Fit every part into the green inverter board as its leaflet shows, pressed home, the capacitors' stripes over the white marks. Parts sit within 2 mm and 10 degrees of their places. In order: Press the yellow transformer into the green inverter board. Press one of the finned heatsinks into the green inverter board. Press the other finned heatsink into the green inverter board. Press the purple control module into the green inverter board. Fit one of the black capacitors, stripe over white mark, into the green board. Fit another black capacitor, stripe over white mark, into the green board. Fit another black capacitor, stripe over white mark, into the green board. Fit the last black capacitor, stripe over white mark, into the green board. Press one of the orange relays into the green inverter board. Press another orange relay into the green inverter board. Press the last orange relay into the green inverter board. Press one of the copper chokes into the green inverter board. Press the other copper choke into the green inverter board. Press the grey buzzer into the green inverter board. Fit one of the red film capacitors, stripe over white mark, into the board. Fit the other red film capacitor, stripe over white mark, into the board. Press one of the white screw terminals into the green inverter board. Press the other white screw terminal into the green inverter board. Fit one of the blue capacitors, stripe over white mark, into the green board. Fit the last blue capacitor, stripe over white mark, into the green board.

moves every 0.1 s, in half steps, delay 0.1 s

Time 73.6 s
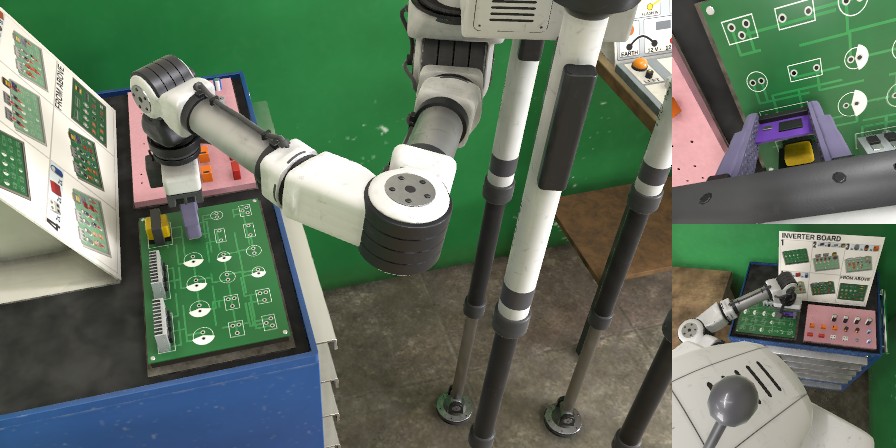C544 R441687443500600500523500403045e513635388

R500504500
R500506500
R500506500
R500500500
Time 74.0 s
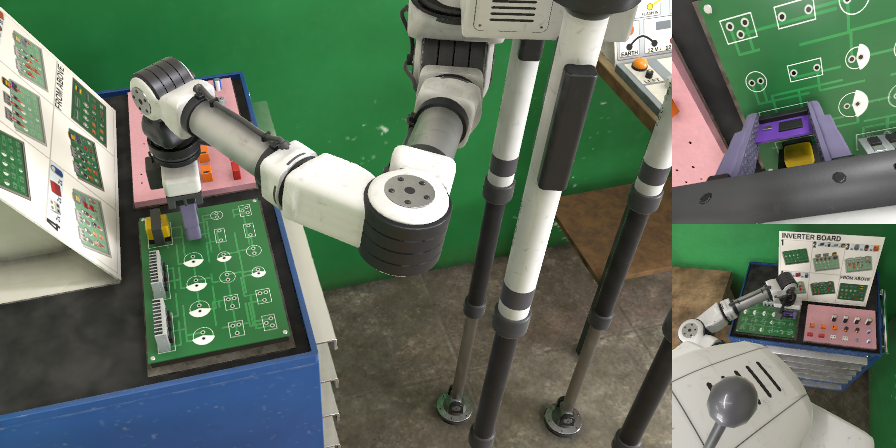C544 R441688443500600500523500403045e512636388

R500496500
hold
hold
hold
hold
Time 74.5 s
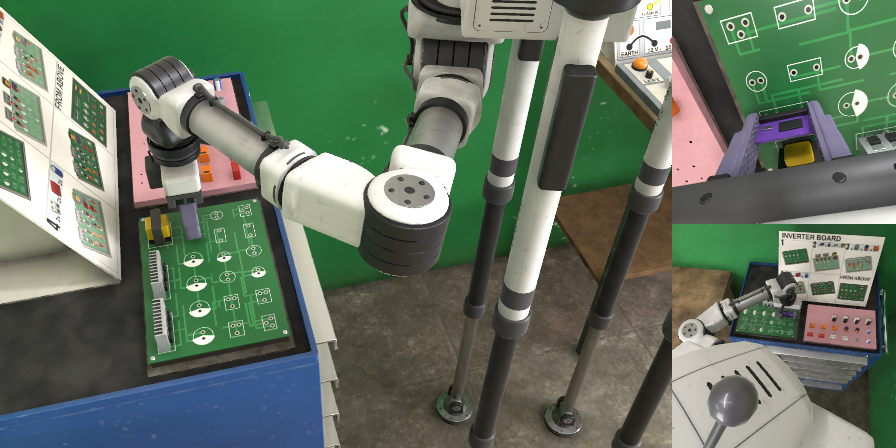C544 R441687443500600500523500403045e512635388

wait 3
R501502499
hold
R501504499
hold
hold
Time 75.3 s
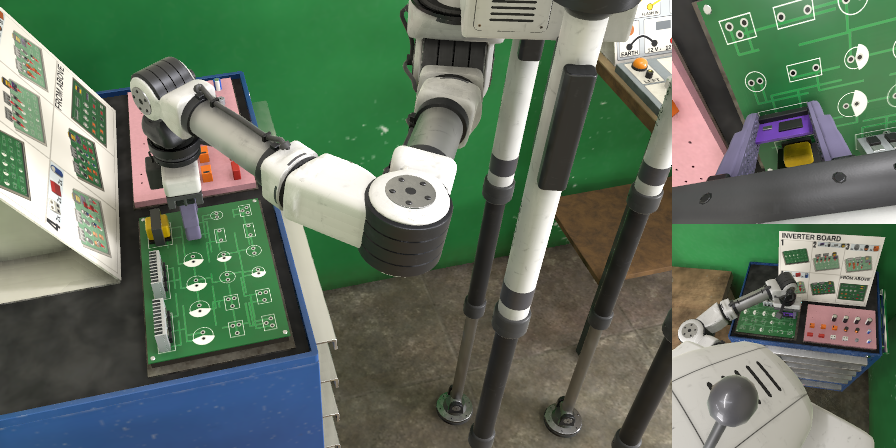C544 R441688443500600500523500403045e513636388

hold
R500504500
hold
R500502500
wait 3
R500506500
R500508500
R500510500
hold
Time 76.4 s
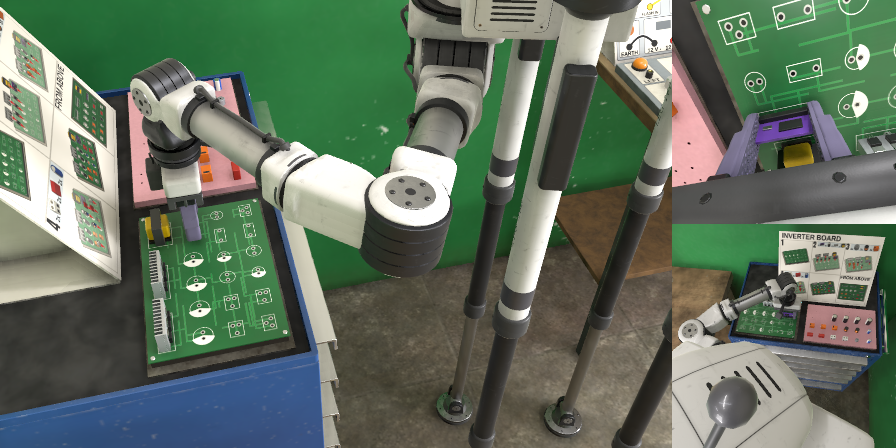C544 R441688443500600500523500403045e513636388

R500510500
hold
R500510500
hold
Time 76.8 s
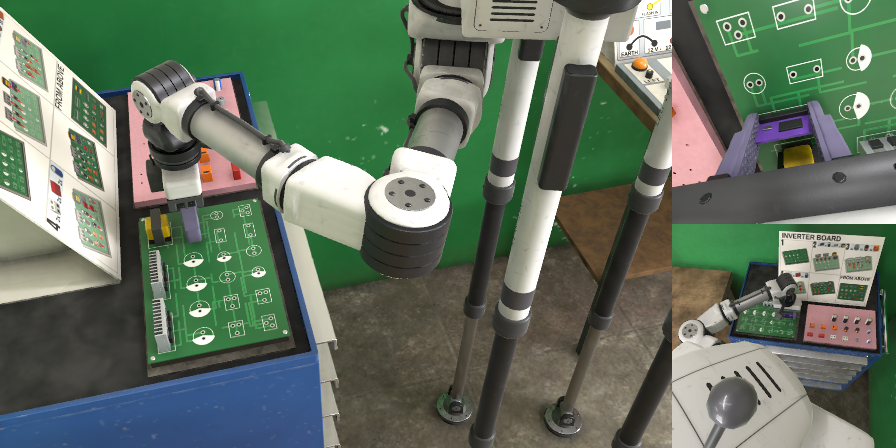C544 R441689443500600500523500403045e513636388

R500508500
R500510500
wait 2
R500502500
hold
R500500497
